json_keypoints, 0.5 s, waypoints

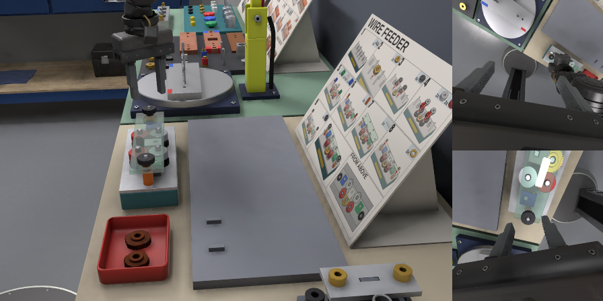R 406 -160 138, 1 0 -100, -98 -20 -1, 48. L 457 -10 447, 0 0 -100, 0 -100 0, 110. Camera 196 -1110 504, 33 82 -47, 93 -38 -2
{"right": {"points": [405.4, -159.2, 257.7, 439.7, -153.0, 137.9, 372.5, -166.4, 137.6]}, "left": {"points": [457.4, -9.6, 567.1, 457.4, -74.6, 447.1, 457.3, 55.4, 447.1]}}

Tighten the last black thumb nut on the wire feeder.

{"right": {"points": [407.5, -194.9, 326.5, 465.6, -183.7, 206.4, 349.0, -206.9, 206.6]}, "left": {"points": [457.2, -9.9, 567.0, 457.2, -74.8, 447.0, 457.1, 55.2, 447.1]}}
